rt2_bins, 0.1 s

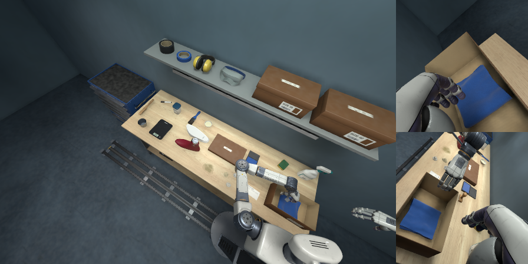R 439 -406 397, 0 0 -100, 17 99 0, 96, tips 15 -12 123, 21 103 125, 4 106 125, -12 107 122, -27 102 104. L 403 -62 201, 0 6 -100, 2 100 6, 64, tips 15 -7 124, 21 -86 125, 4 -86 125, -13 -87 121, -27 -89 109. Base. Camera -61 509 1342, 45 22 -87, 51 -86 5

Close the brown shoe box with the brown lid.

0 128 128 128 128 128 128 0 128 128 128 128 128 128 128 128 128 128 128 128 128 128 128 128 128 128 128 128 128 85 128 128 128 128 128 128 128 128 128 128 128 128 128 128 128 129 149 128
